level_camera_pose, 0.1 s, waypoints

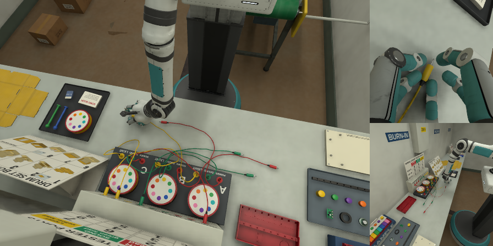R -284 794 384, -67 71 22, 51 22 83, 33, tips 0 -25 147, 24 -8 146, 15 20 146, -13 20 146, -22 -8 146. Base. Camera 819, -5 92 39, 100 6 0
R429698346433571522551522583033t500500500i500500500m500500500r500500500l500500500 B500500500

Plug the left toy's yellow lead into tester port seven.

R429699346433571522551522583024t500505500i496502500m497496500r501497501l504502500
